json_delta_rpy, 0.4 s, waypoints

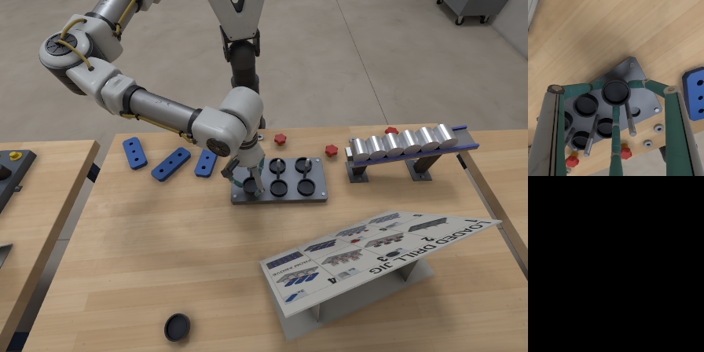R 532 -102 55, 0 0 -100, -97 -22 0, 50, tips 0 -32 199, 28 16 199, -27 16 198. Base. Camera 907 -147 679, -53 12 -84, 26 96 -3

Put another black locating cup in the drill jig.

{"arm": {"position": {"x": 1.4, "y": -1.0, "z": -14.8}, "grip": 0.20, "thumb": {"thumb_x": 0.0, "thumb_y": 16.8, "thumb_z": -3.4}, "index": {"index_x": -21.6, "index_y": -13.5, "index_z": -7.0}, "middle": {"middle_x": 19.9, "middle_y": -11.3, "middle_z": -6.0}}, "base": {"forward": 0.0, "left": -0.7, "turn_left": 0.0}}
